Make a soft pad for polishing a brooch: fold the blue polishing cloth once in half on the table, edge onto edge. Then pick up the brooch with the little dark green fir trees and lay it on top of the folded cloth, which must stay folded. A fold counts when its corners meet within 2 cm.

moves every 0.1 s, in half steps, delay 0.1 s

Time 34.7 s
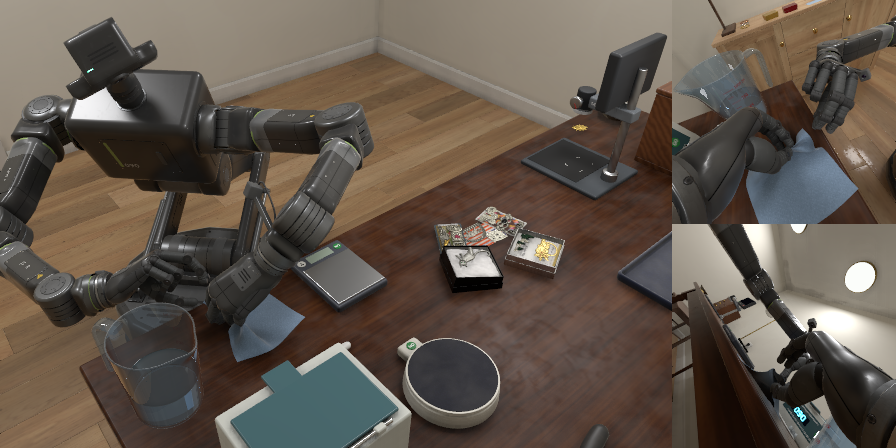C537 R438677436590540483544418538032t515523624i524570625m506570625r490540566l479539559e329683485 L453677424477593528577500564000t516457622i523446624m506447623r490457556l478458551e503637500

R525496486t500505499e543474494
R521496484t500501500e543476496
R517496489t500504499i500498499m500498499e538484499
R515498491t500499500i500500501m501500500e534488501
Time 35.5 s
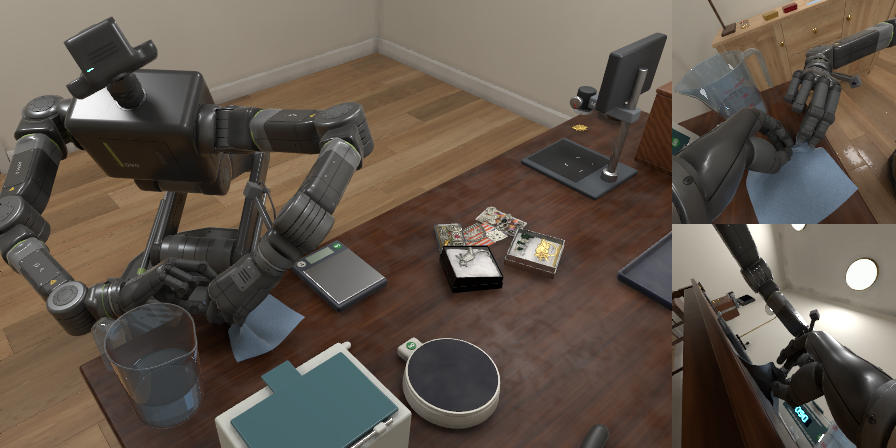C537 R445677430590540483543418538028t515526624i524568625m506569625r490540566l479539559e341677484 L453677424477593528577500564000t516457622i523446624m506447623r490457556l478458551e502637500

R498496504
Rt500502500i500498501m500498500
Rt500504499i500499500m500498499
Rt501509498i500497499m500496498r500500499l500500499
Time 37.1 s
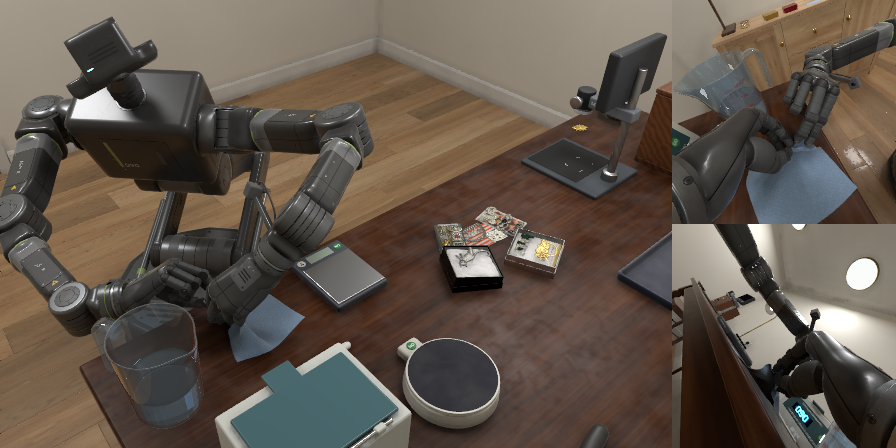C537 R446677430590540483544418538000t515539625i524551626m506552626r490540566l479539560e341676484 L453677424477593528577500564000t516457622i523446624m506447623r490457556l478458551e502637500

Rt500508499m500496499
Rt501508497i498498499m499495497r500500499
Rt501514494i497494498m499491495r500500497l500500498
Rt502520492i496491497m498488494l501500497
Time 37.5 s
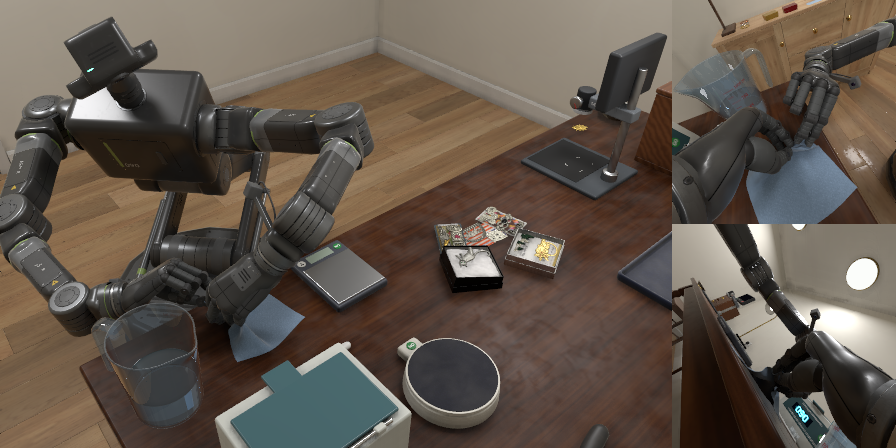C537 R446677430590540483544418538000t515540626i525549625m507550627r490540566l479539560e341676484 L453677424477593528577500564000t516457622i523446624m506447623r490457556l478458551e502637500

Rt503521492i497491496m498489494r500500497
Rr500500497l501501497
Rt503521492r500500497
Rr500500497l500500498 Lt501489496i499506498m500504498
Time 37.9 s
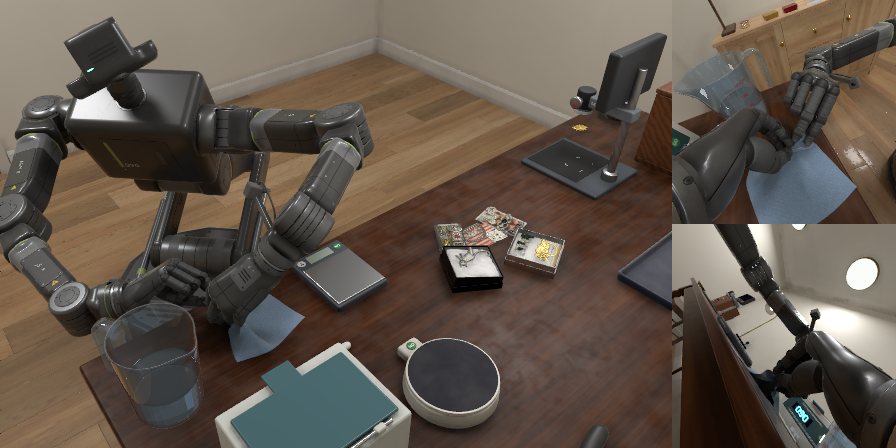C537 R446677430590540483544418538000t513540625i523547625m503548626r490540563l479539556e341676484 L453677424477593528577500564000t516457622i523446624m506447623r490457556l478458551e502637500

Rr500500497l500500498 Lt501495499i499503500m500501500
Rl500500498 Lt500497499i499502500
Rr500501497l500501498 Lt500496499
Rl500501498 Li500503499
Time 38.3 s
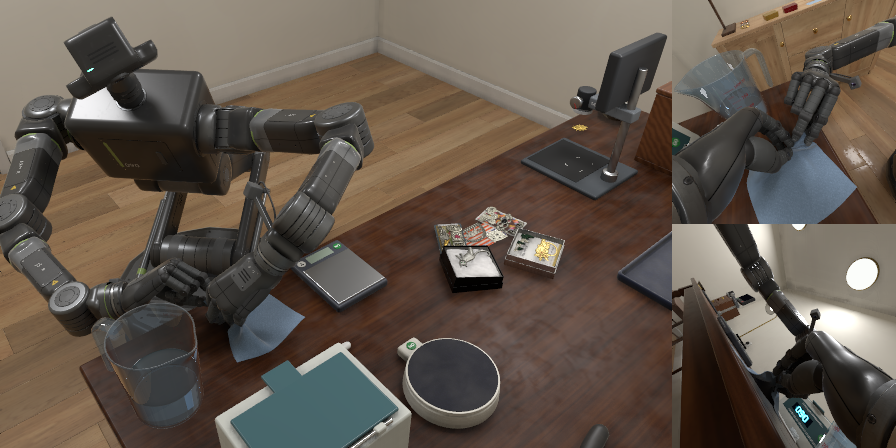C537 R446677430590540483544418538000t513541625i523547624m502548626r490540559l479540553e341676484 L453677424477593528577500564000t516457623i523445625m506447624r490457556l478458551e502637500

Li500503499
Rr500501499l500501499 L500496502t500501500i500499500m500498500r500501502l500501501
Rl500501499 L500496500t500510501i500492500m500491501r500503504l501501502
Rr500501499 L500498500t499516501i501489500m500487501r500502508l501502507
Rr499501499 L500498500t500515501i500488500m500488501r500501507l501501505
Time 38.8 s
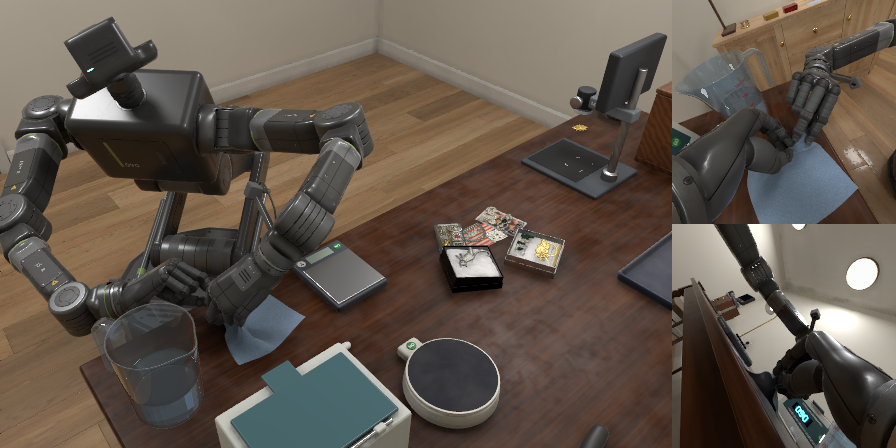C537 R446677430590540483544418538000t513541625i523547624m502548626r490542557l478542551e341676484 L453677424477593528577500564006t515462624i523442625m506441625r490459559l478459553e502637499

L502496500i500493501l500501503
Rr500501499 L502492498r500500502l500500502
L502486498t500501500r500500502
Rr500501500 L502482496498500500500r500500501l500500502
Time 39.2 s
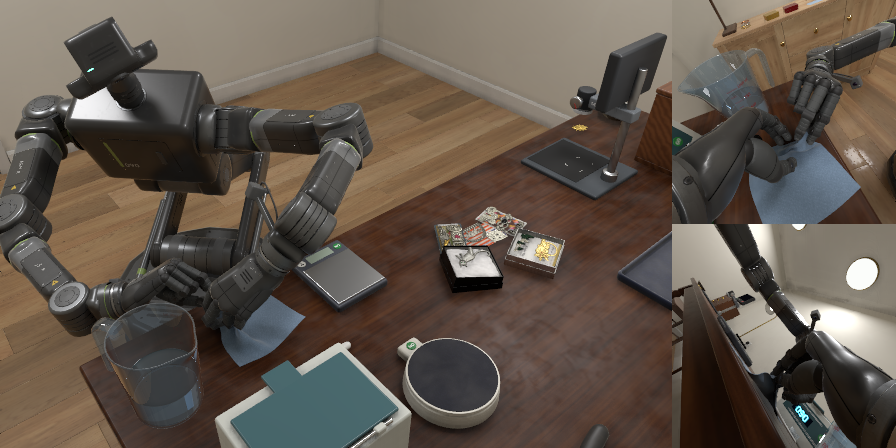C537 R446677430590540483544418538000t513541625i523547624m502548626r490542556l478542551e341676484 L454677423477593528577500564027t515474624i524432626m506432625r490460565l478460558e502637499

R492498499496498504500 L507476491494498496500
R484500497491496509500 L511476485489496491500
R478502494489496513500 L513478483487494487500
R478502494489496513500e506468497 L515484483485494487500
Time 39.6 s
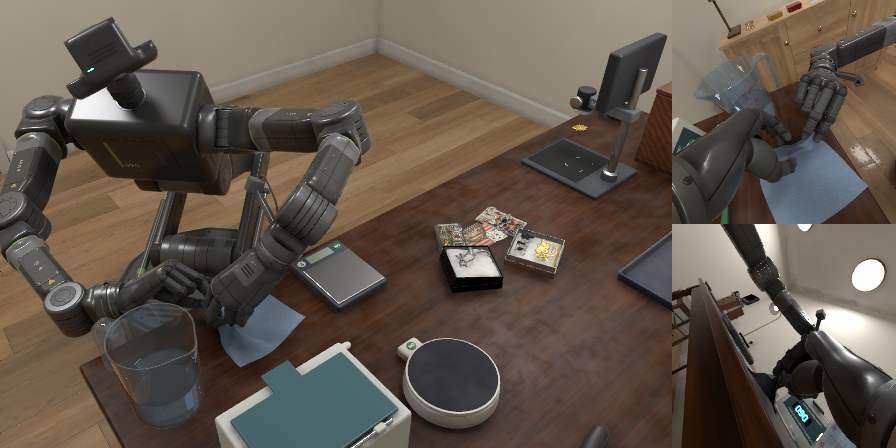C537 R444677429589543483546422542000t513541625i523547624m502548626r490543556l478542551e342675484 L456673420480595523576500565027t515474624i524432626m506432625r490460566l478460559e501635499

R480502494489494515500 L517490485485494485500
R480500494489494515500 L521496486483492485500
R480502496487494517500 L523502486483492485500
R480504494487494517500 L523504486481492484500
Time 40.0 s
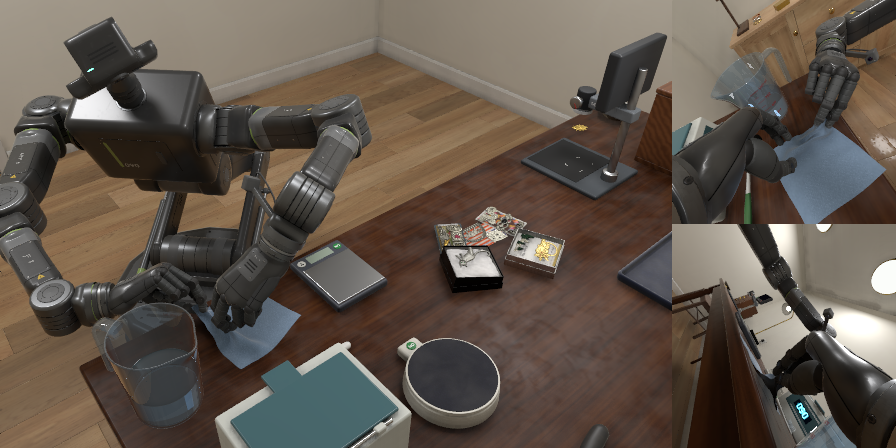C537 R440679427585550482552430549000t513541625i523546624m502548626r490543556l478542551e342669483 L460672416489599512573500569027t515474624i524432626m506432625r490460566l478460559e501633500

R482504494487494517500 L523504486483492485500
R484506497487494517500 L521502488483492485500
R488502501489496511500 L513500493
L504498498
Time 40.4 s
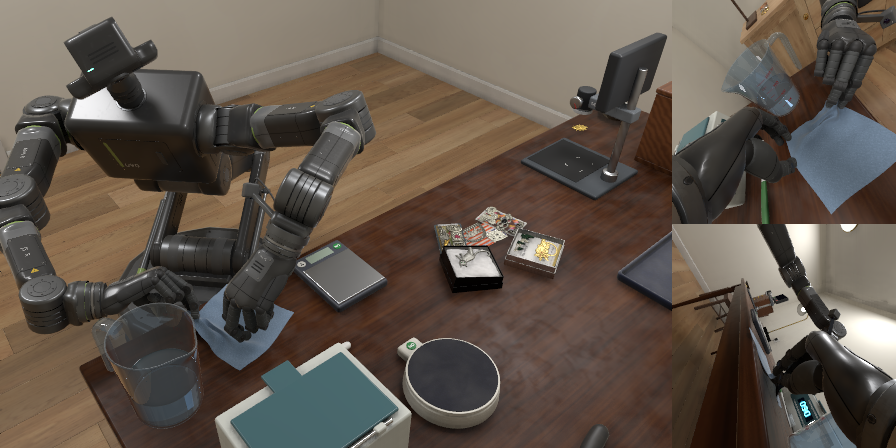C537 R437681426579558481557441557000t513541625i523546624m502548626r490543556l478542551e346664484 L465674413499600500569500573027t515474624i524432626m506432625r490460566l478460559e503632503

hold
hold
hold
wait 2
R497498508
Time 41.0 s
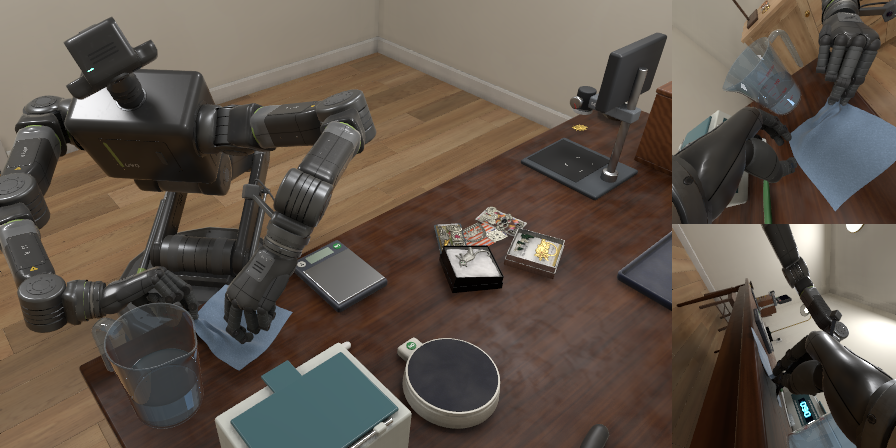C537 R437681425579559480558442558000t513541625i523546624m502548626r490543556l478542551e346664484 L466674412499600500569500573027t515474624i524432626m506432625r490460566l478460559e503632503

hold
hold
hold
L485500533500492498500
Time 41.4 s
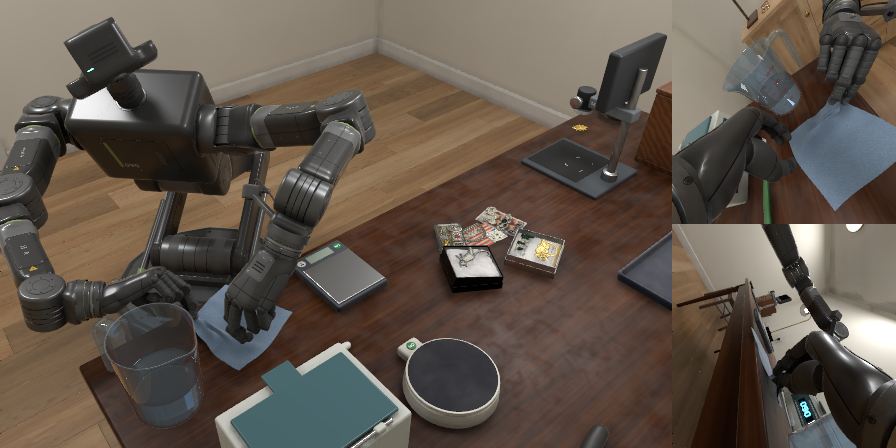C537 R436681426579559480558442558000t513541625i523546624m502548626r490543556l478542551e345664484 L466674412499600500569500573027t515474624i524432626m506432625r490460566l478460559e503632503

L473502564500486498500
L465502583500482498500
L465504583502480498500
L465508577504482496500
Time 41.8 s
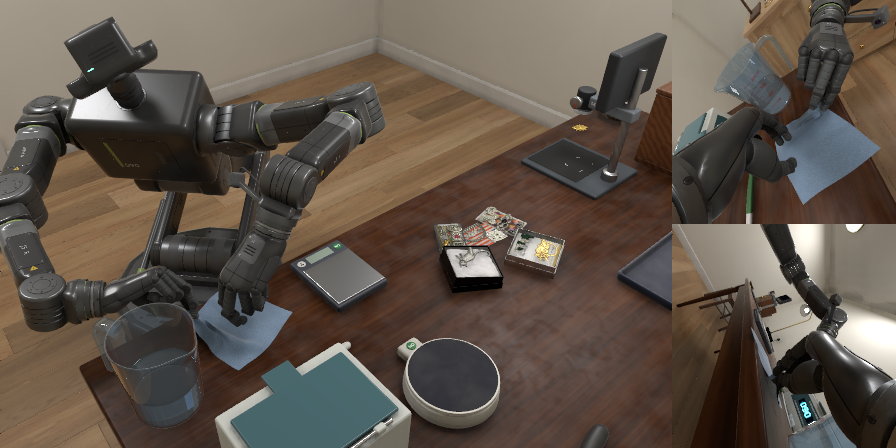C537 R437681426579559480558442558000t513541625i523546624m502548626r490543556l478542551e345664484 L461674424501600500562500579027t515474624i524432626m506432625r490460566l478460559e509632511

R498498504 L468510574504484496500
L473512560502486498500
L476518548502490500500
L479522536502494500500
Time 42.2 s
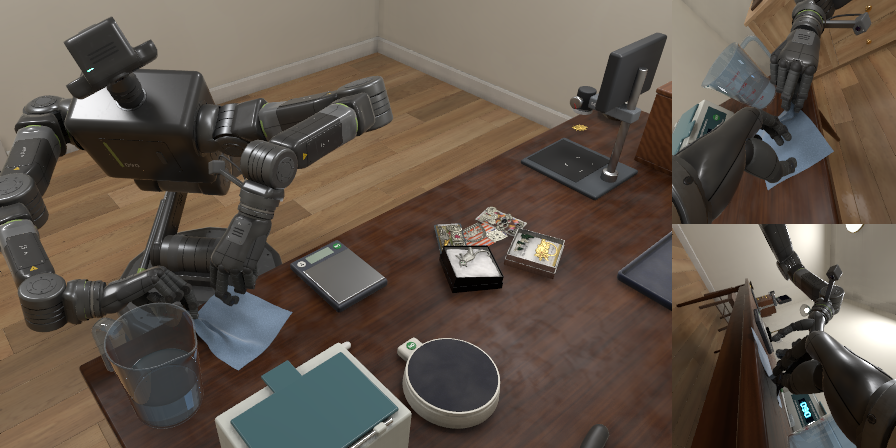C537 R437681426579559480558442558000t513541625i523546624m502548626r490543556l478542551e345664484 L455677438502600502552497585027t515474624i524432626m506432625r490460566l478460559e513632520

L484524527502496500500
L491522517
L495518510
L498512506
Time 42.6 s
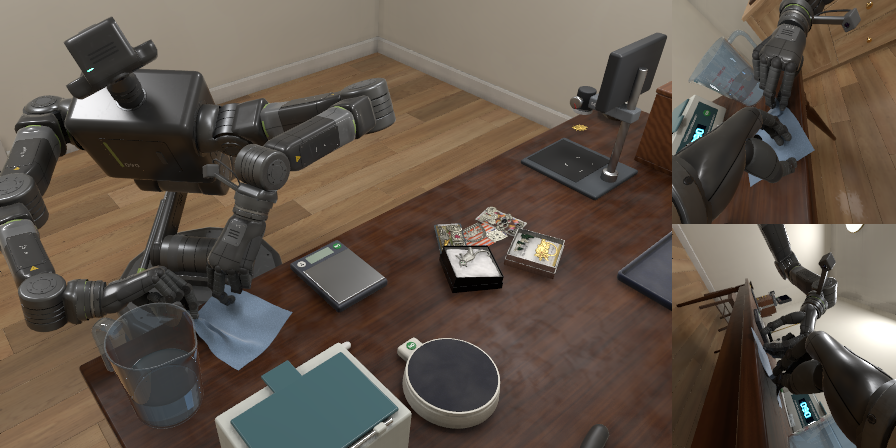C537 R437681426579559480558442558000t513541625i523546624m502548626r490543556l478542551e345664484 L453682442502600503550497586027t515474624i524432626m506432625r490460566l478460559e515634522

L498506504
L498502502
L500500502
L510500505500506500500
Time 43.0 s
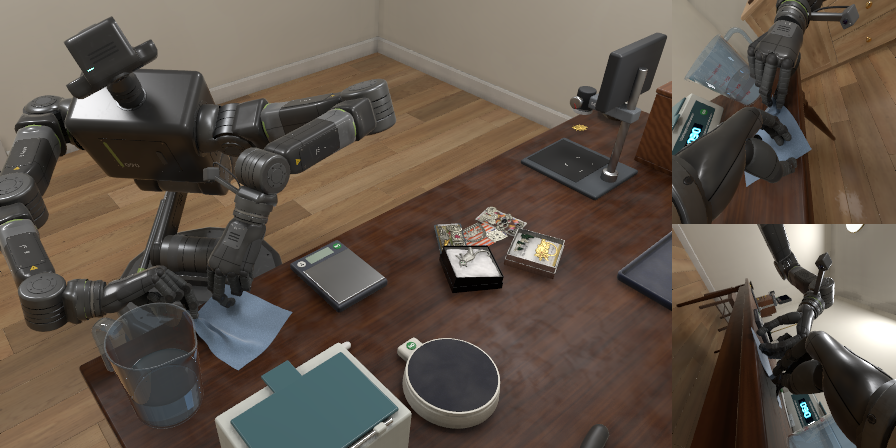C537 R437681426579559480558442558000t513541625i523546624m502548626r490543556l478542551e345664484 L452684442502600503550497586027t515474624i523433626m506432625r490460566l478460559e515635522

L521500508500512500500
R499498506 L527500510500516500500i500500499
R501498508498502502500 L529500511500518500500
R503496510498504502500 L529500511500520498500
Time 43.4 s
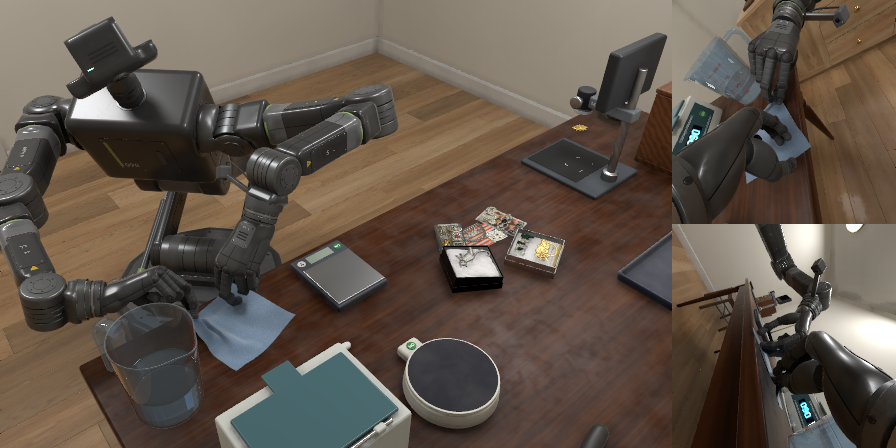C537 R437681426579559480558442558000t513541625i523546624m502548626r490543556l478542551e345664484 L456684443502600502557497582027t515474624i524432625m506432625r490460566l478460559e517639524

R505496512496506502500 L529498509500518498500
R507496515496506504500 L527498510500518498500i500501500m501500500
R509498517494508503500 L527498510500518500500
R509496517494508503500 L529498509500518500500
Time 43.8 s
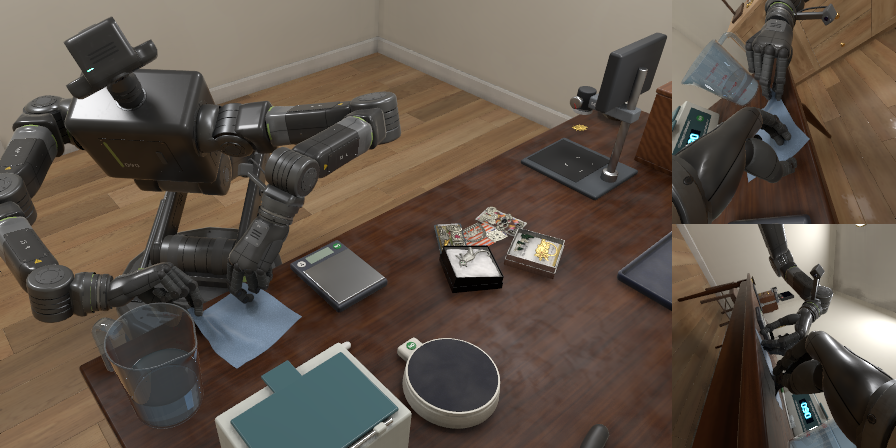C537 R438681428576560476561445557000t513541625i523547624m502548626r490543556l478542551e340663483 L462684445502600502567497574028t515474624i524431625m506432625r490460566l478460559e519643526

R509498517494508503500 L527498508500518500500i500502500
R509496515494506503500 L527498508500518498500
R509498515494506501500 L525498510500516498500i500502500
R505496510 L517498507502510500500
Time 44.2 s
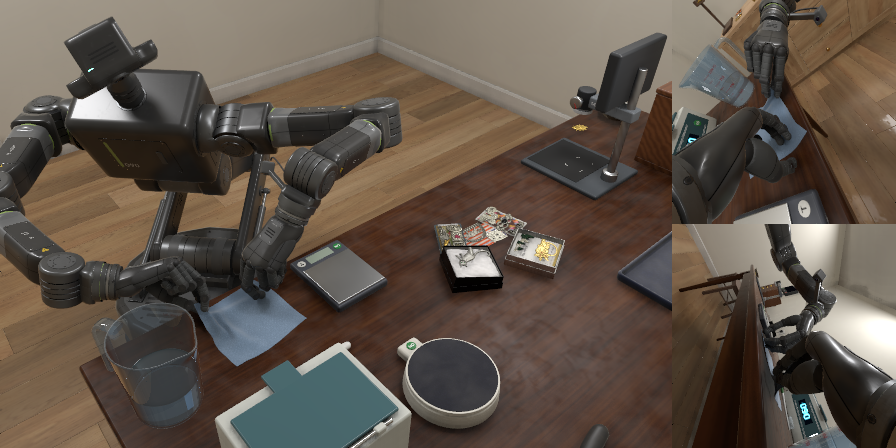C537 R441681430573560469565449556000t513541625i523547624m502548626r490543556l478542551e335661483 L468684446503600501576497565028t515474624i524431625m507432625r490460566l478460559e520647528

L506498502i500503500
L500486496
R498498504500500500500 L499472488i499502500
L497464466498500500500i499500500
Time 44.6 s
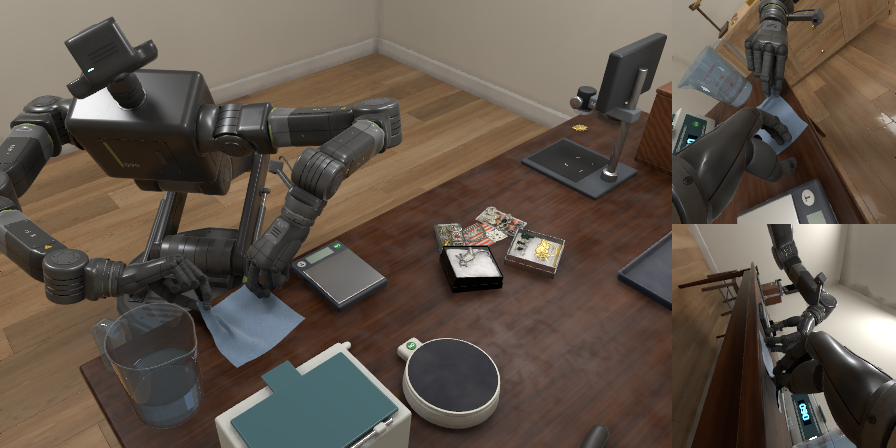C537 R441681431573560468566450556000t513541625i523547624m502548626r490543556l478542551e334661483 L470683446502600502578497563027t515474624i524433625m507432625r490460566l478460559e520647528

L495466443496500502500i500499500
L492468425
R498498502 L491470415496500504500
L489476415
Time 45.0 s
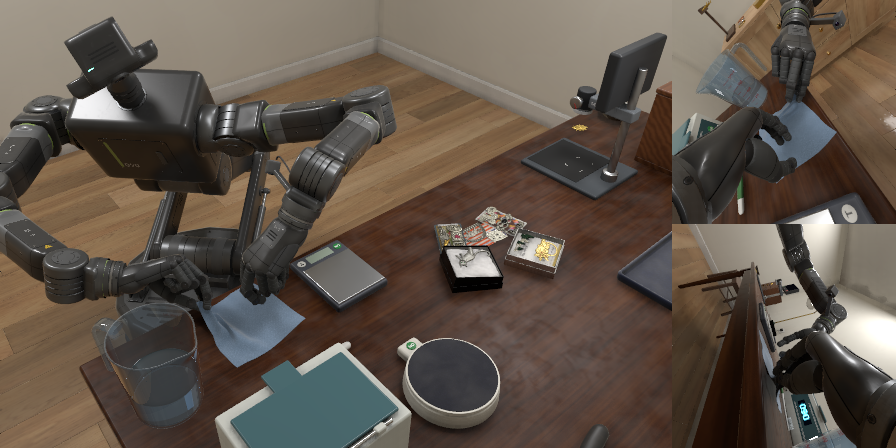C537 R441681431573560467566450556000t513541625i523547624m502548626r490543556l478542551e333661483 L469676433501600501578499563027t515474624i524433625m507432625r490460566l478460559e515638521

L489484421
L488490427
L488492433
L492496457
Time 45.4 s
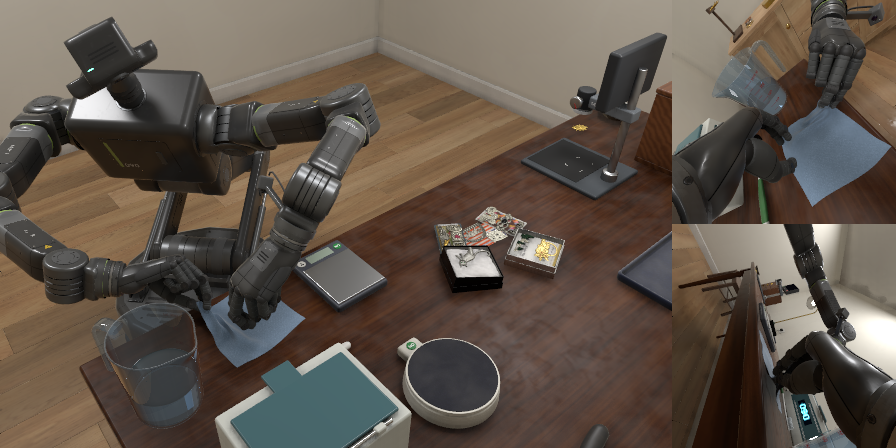C537 R441681431573560468566450556000t513541625i523547624m502548626r490543556l478542551e333661483 L467674417500600500578500563027t515474624i524433625m507432625r490460566l478460559e505631507

hold
hold
hold
hold
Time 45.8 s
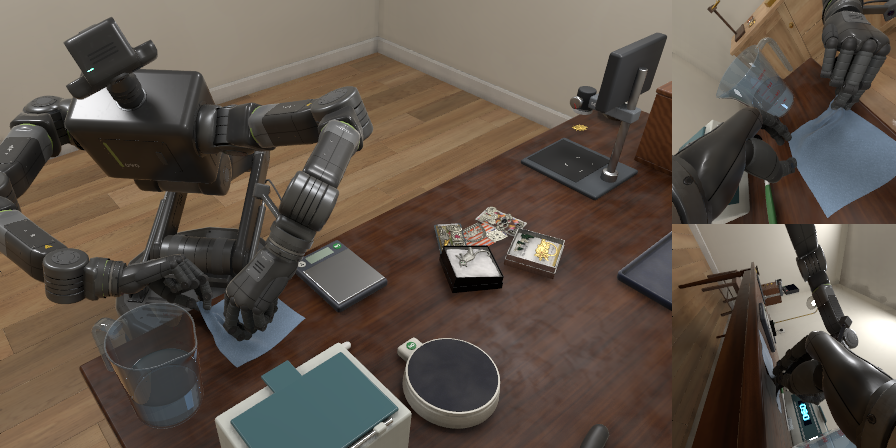C537 R441681431573560468566450556000t513541625i523547624m502548626r490543556l478542551e333661483 L466674413500600499578500563027t515474624i524433625m507432625r490460566l478460559e501630502

hold
hold
R498498500
hold
hold
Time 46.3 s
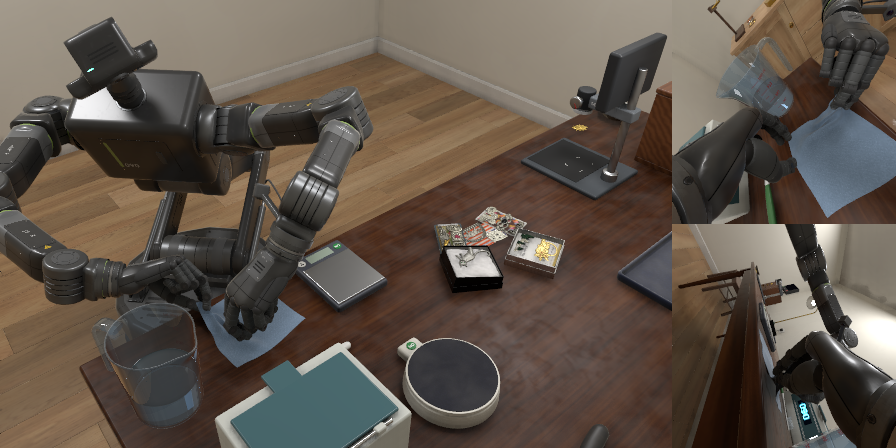C537 R441681431573560468566450556000t513541625i523547624m502548626r490543556l478542551e334661483 L466674413500600499578500563027t515474624i524433625m507432625r490460566l478460559e502630502

hold
L488506495500498500500
L479516486500496500500
L475524482500494500500
L479522484
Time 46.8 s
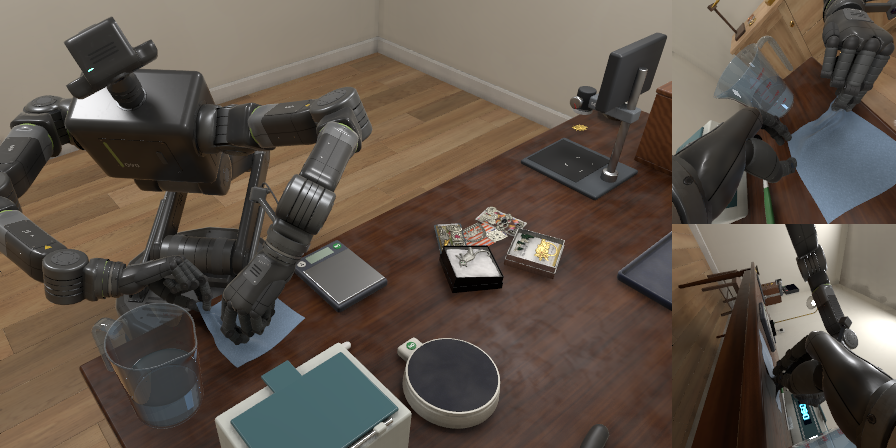C537 R441681431573560468566450556000t513541625i523547624m502548626r490543556l478542551e334661483 L464676412500600500577500564027t515474624i524433625m507432625r490460566l478460559e501630501

L483520491
L488518495500498502500
L492516499
L496516502
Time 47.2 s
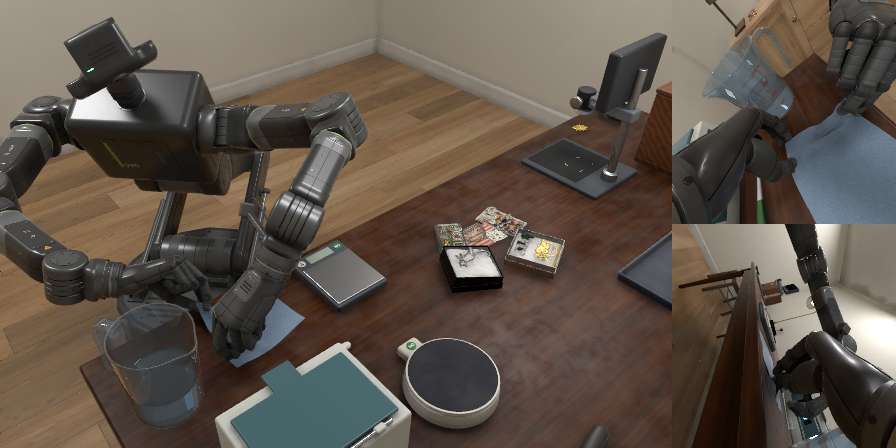C537 R441681431573560468566450556000t513541625i523547624m502548626r490543556l478542551e334661483 L461680409500600500576501565027t515474624i524433625m507432625r490460566l478460559e499631498

hold
hold
hold
hold
hold
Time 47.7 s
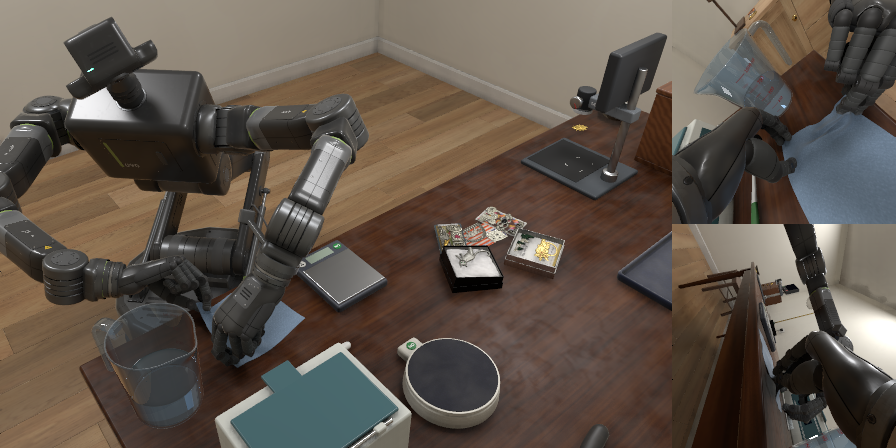C537 R441681431573560468566450556000t513541625i523547624m502548626r490543556l478542551e334661483 L460683409499600500575501566027t515474624i524433625m507432625r490460566l478460559e499632498

L498500502
L498504502
L498508502
L500510502
L500508502
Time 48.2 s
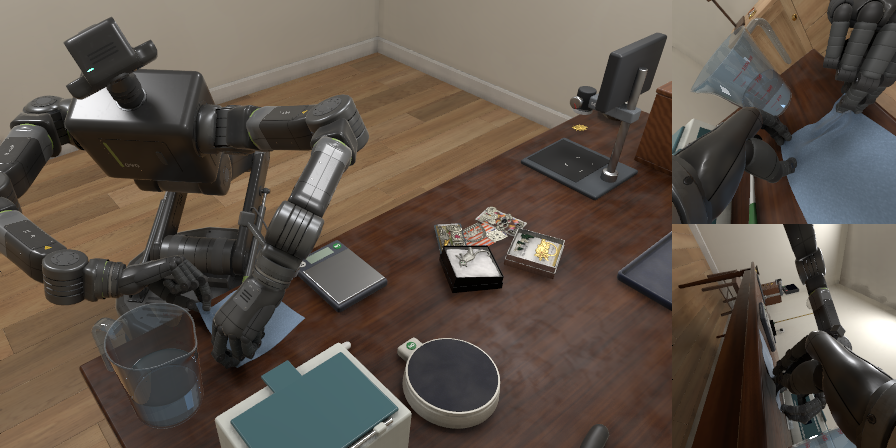C537 R441681431573560468566450556000t513541625i523547624m502548626r490543556l478542551e334661483 L460684408499600500575501566027t515474624i524433625m507432625r490460566l478460559e499633498

L500510502i500499500
L500508502
hold
Lm499500500
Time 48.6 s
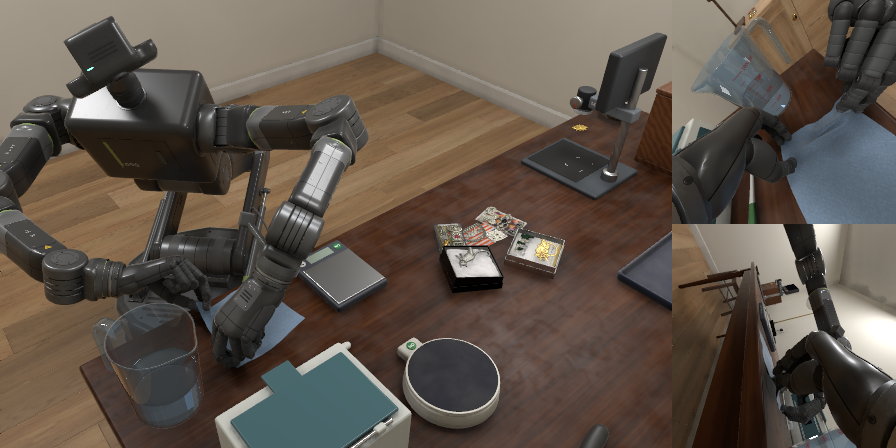C537 R441681431573560468566450556000t513541625i523547624m502548626r490543556l478542551e334661483 L460684409499600499575501566027t515474624i524433625m507432625r490460566l478460559e499633498

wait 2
Lt499500501
L500506502500500498500
Li500500501m500501501
Lt500497500i500501500m500501500
L500506504t500489498i499505499m500505499r500500498l501500499
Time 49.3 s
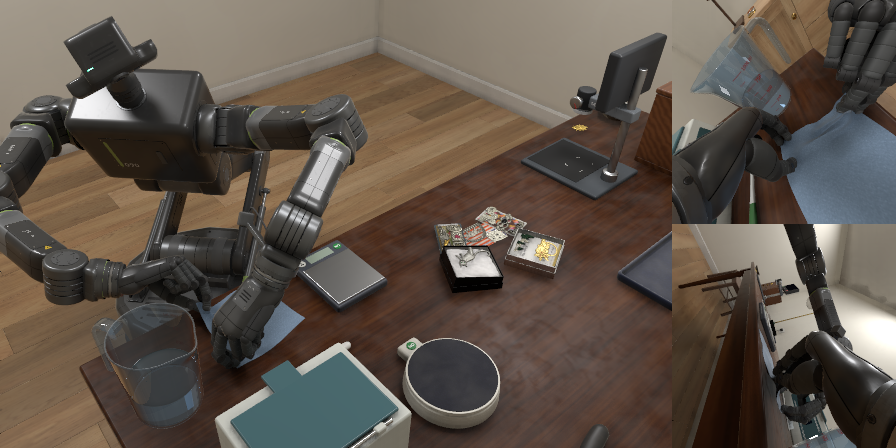C537 R441681431573560468566450556000t513541625i523547624m502548626r490543556l478542551e334661483 L460684408500600500575500566027t515474625i524432625m506432625r490460566l478460559e499633498

Lt501481495i499509498m500508497r500500497l501500497
Li499508498r500500497
Lt502485495i499507498m500507498r500500497
Li499505499m500505499r500500497l500500498
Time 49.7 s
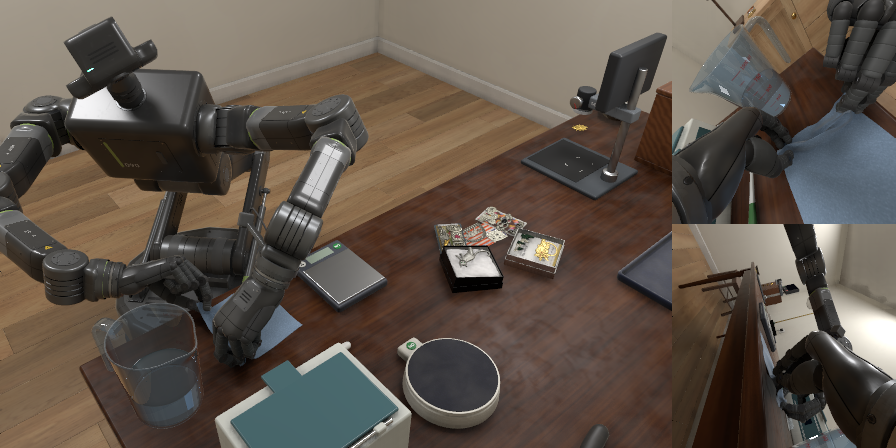C537 R441681431573560468566450556000t513541625i523547624m502548626r490543556l478542551e334661483 L460684408500600500575500566004t516459621i523440624m506440623r490460563l479460557e499633498

L500502504t500495498m500504499r500500497l500500498
L500504504t500495498i500505499m500503499r500500497l500499498
L500506502t500495499r500500497l500499498
Lt500497499i500504499m500502500l500499498
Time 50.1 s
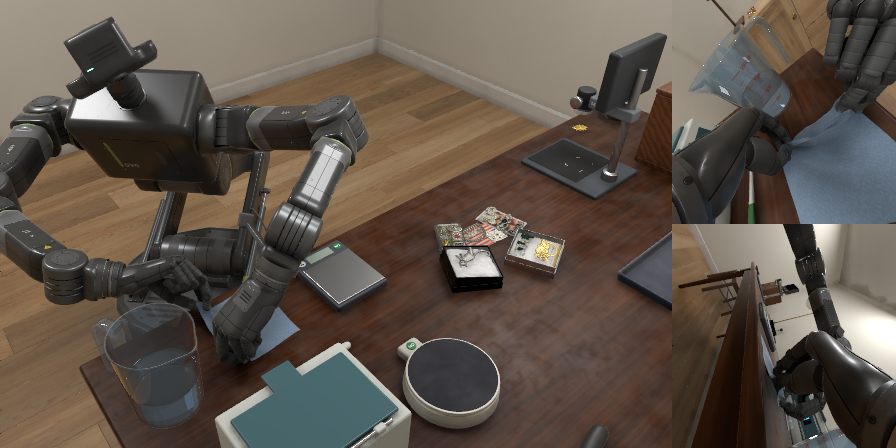C537 R441681431573560467566450556000t513541625i523547624m502548626r490543556l478542551e334661483 L460685408499600499575501566000t516455620i523443623m506444622r490460560l479460554e499633498

L500508504t500499501i500502500m500501501r500499498l500499498
Lt500499500l500499498
Lt501494498i499505499m500504499
Lt501492497i499506499m500505498r499499499
Lt501491496i499507498
Lt501490496r500499499
Lm499505498r500498499
L500508504
hold
Li499507498
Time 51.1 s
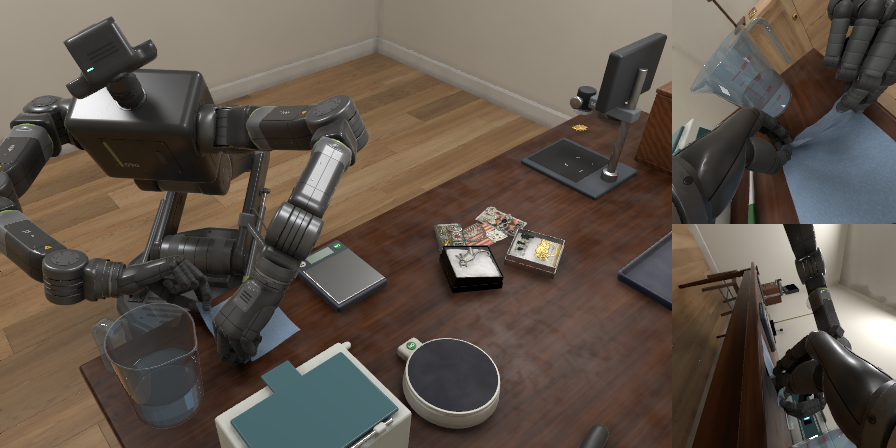C537 R441681431573560468566450556000t513541625i523547624m502548626r490543556l478542551e334661483 L460684408499600499575501566000t516456621i523444624m505446623r490457556l478458551e499633498

hold
Lt501489496
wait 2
R498488502498500502500 L502500504m500505498
R500478502496502506500 L502490504i499507498
R500470504493502509500 L501480506500502498500t501488495
R501468508489502511500 L501472508498504500500i498508497m500506497
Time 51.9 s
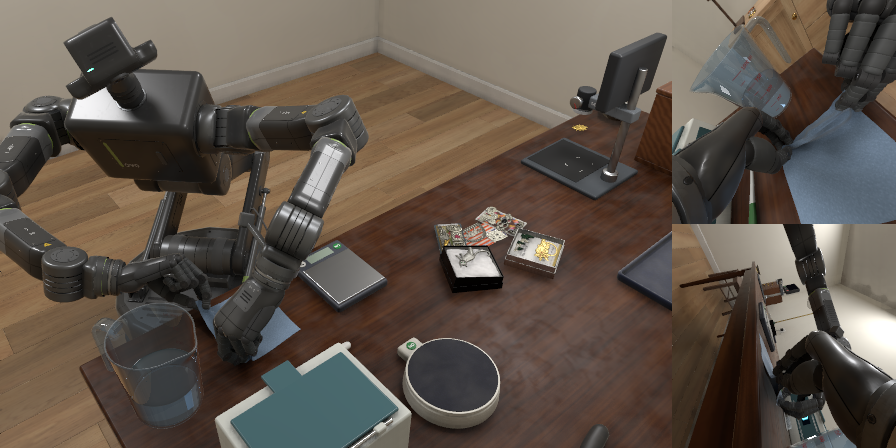C537 R441680431572561467567451556000t513541625i523547624m502548626r490543556l478542551e334659483 L461684408499600500575501566000t516456622i523445624m506446624r490457556l478458551e499633498

R503468510487502515500 L503468510496504504500
R507470511487502517500 L507470511496504506500
R513472513487502517500 L513470513495504508500
R513474513487500517500 L515474515495504508500
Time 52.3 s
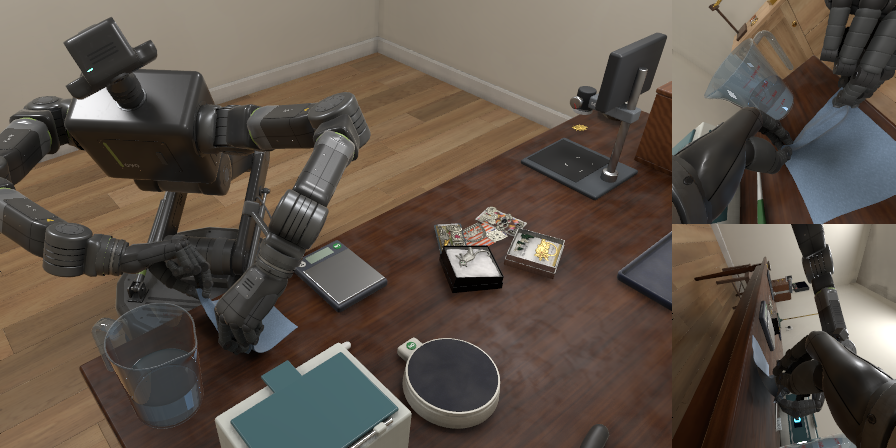C537 R442674432565565461572463558000t513541625i523547624m502548626r490543556l478542551e335650484 L462679410497600498577504564000t516456622i523445624m506446624r490457556l478458551e501632500

R509482511489500511500 L511482511
L501490506
hold
hold
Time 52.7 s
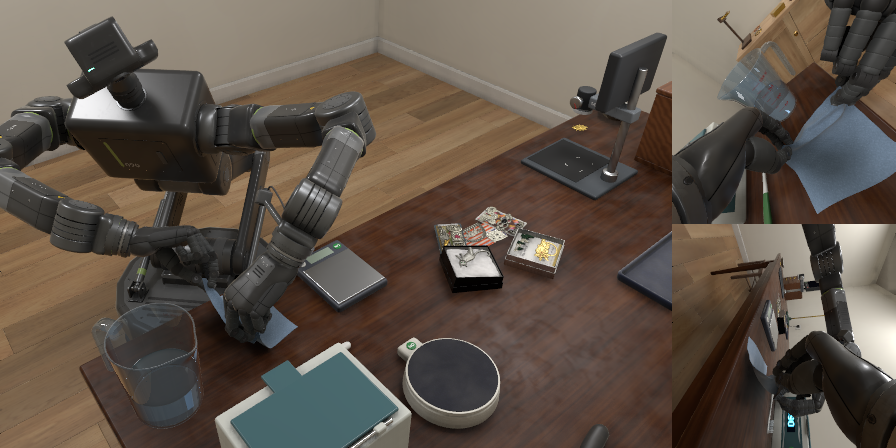C537 R444670433560567456575473560000t513541625i523547624m502548626r490543556l478542551e337643485 L464675411494600495578508562000t516456622i523445624m506446624r490457556l478458551e503633502

L500498504498500500500
hold
hold
hold
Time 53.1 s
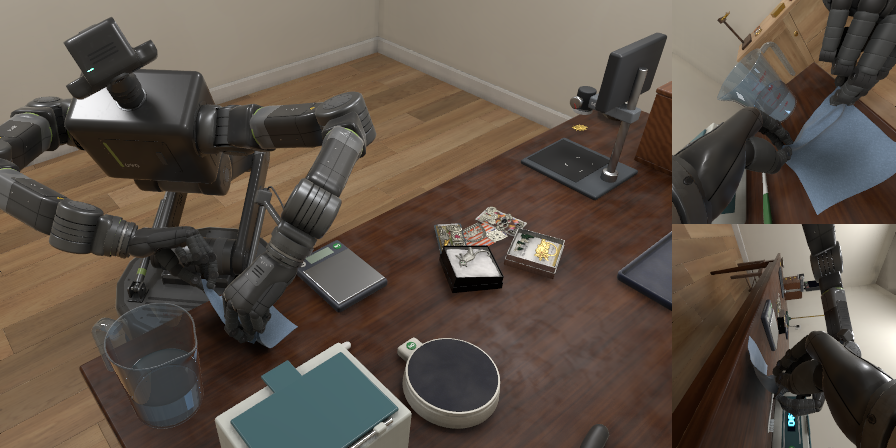C537 R444671433560567456575473560000t513541625i523547624m502548626r490543556l478542551e337643485 L464675411494600495578508562000t516456622i523445624m506446624r490457556l478458551e503633503

hold
hold
R509498513491500511500e516492503 L507496511496500506500
R520500522482500525500e531478509 L517494517493500511500
R530502529476500528500e539466513 L524496522491498513500
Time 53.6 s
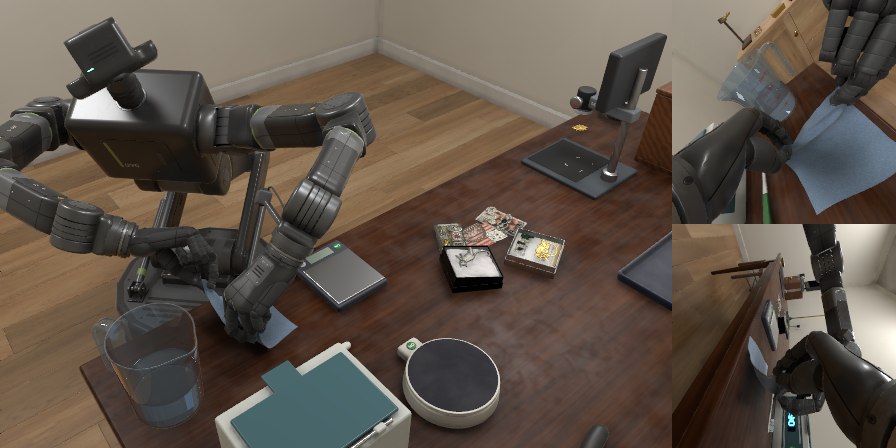C537 R444671433558567455576475561000t513541625i523547624m502548626r490543556l478542551e337643485 L464675412493600494578509562000t516456622i523445624m506446624r490457556l478458551e504634503

R526506526476500526500e537470513 L522500522491498511500
R520512524478500524500e533482511 L518508522491500509500
R518514520480500522500e531488511 L517508517493500509500
R513508515487500513500 L509504513496500506500
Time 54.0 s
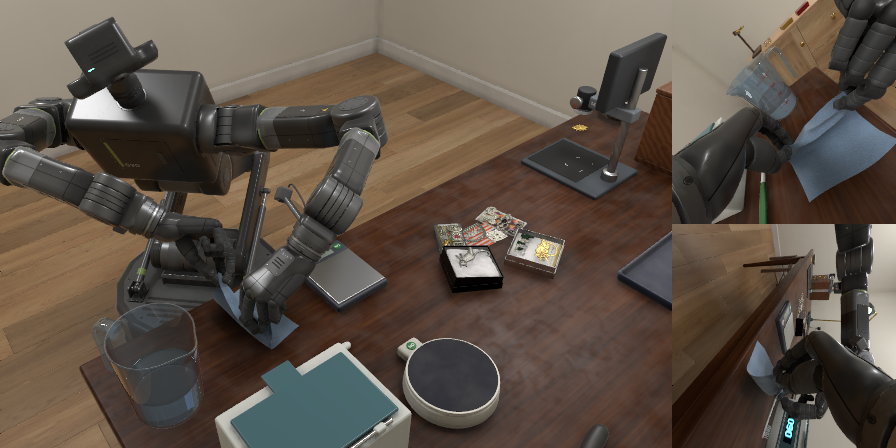C537 R449673438545569444578500563000t513541625i523547624m502548626r490543556l478542551e344636488 L469676415485598488576519562000t516456622i523445624m506446624r490457556l478458551e511639510

R503504508494500505500 L503500506
hold
hold
hold
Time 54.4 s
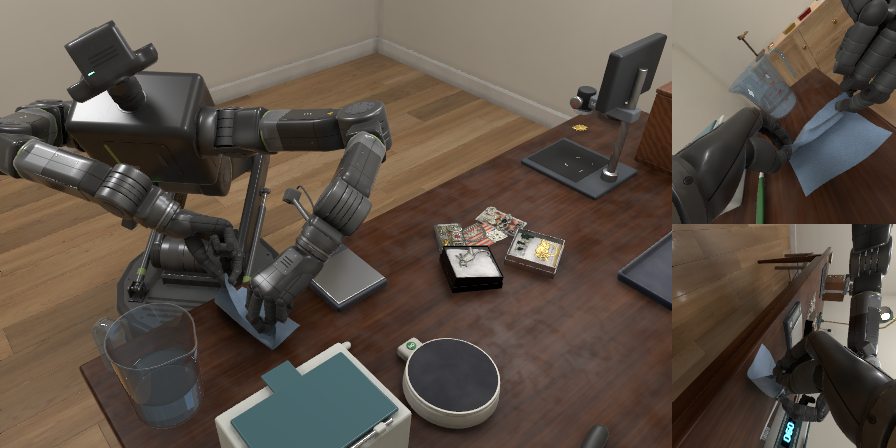C537 R451674439541568439577509563000t513541625i523547624m502548626r490543556l478542551e346634489 L470677416482597486575523562000t515456622i523445624m506446624r490457556l478458551e513642512

hold
hold
R502496504
hold
hold
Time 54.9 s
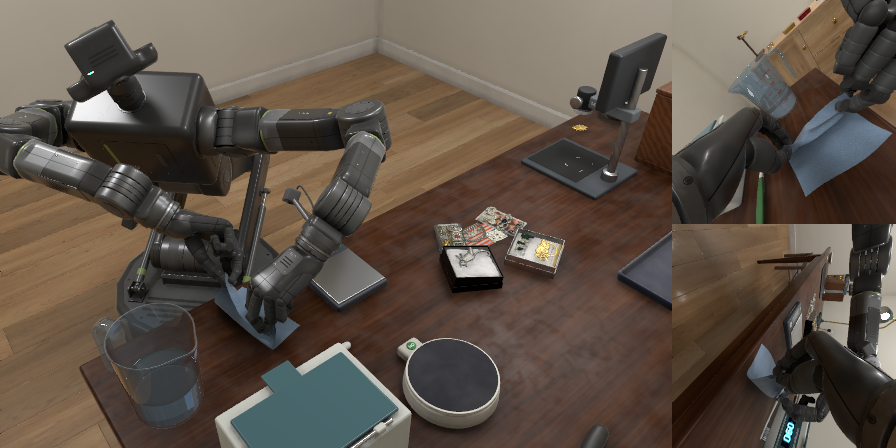C537 R451674439541568440577509563000t513541625i523547624m502548626r490543556l478542551e346634489 L470677416482597486575523562000t515456622i523445624m506446624r490457556l478458551e512642512

hold
R498506504500496500500 L503502508500496500500
R496512506498494500500 L509508515498492500500
R496516506498494500500e497530490 L511512517498490500500
R498514506498494502500e503532490 L511510517500490500500
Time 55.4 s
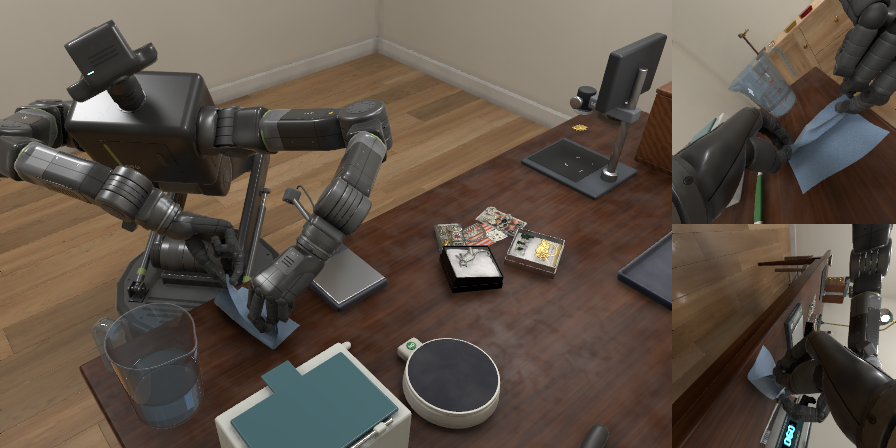C537 R451675440542568440576509564000t513541625i523547624m502548626r490543556l478542551e346636488 L471678418483597485574523563000t515456622i523445624m506446624r490457556l478458551e514643514

R498516506e503530492 L507508513502492498500
R498516506e503526492 L505512512504492496500
R498512504e501522494 L503512510504494494500
R499510506e504520494 L503508510504494494500
